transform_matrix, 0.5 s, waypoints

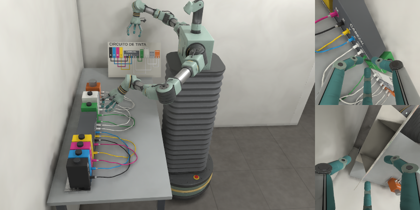R 403 -630 327, 13 9 -99, 5 99 9, 89, tips 0 -52 147, 45 26 147, -45 26 147. L 605 286 190, 64 0 -77, 77 0 64, 24, tips 0 20 147, 17 -10 146, -17 -10 147. Base. Camera 474 1721 1181, -11 -82 -56, -99 10 4
right matrix: -0.991 0.051 0.125 0.403 0.062 0.994 0.087 -0.630 -0.120 0.094 -0.988 0.327; gripper: 0.089; thumb: 0.000 -0.052 0.147; index: 0.045 0.026 0.147; middle: -0.045 0.026 0.147
left matrix: 0.003 0.766 0.643 0.605 1.000 -0.003 0.000 0.286 0.002 0.643 -0.766 0.190; gripper: 0.024; thumb: 0.000 0.020 0.147; index: 0.017 -0.010 0.146; middle: -0.017 -0.010 0.147
base: 0.000 0.000 0.000

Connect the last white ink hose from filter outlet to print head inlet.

right matrix: -0.990 0.064 0.124 0.401 0.075 0.993 0.087 -0.583 -0.117 0.096 -0.988 0.236; index: 0.046 0.027 0.147; middle: -0.046 0.026 0.147
left matrix: 0.003 0.766 0.643 0.605 1.000 -0.002 -0.001 0.286 0.000 0.643 -0.766 0.190; thumb: 0.000 0.020 0.146
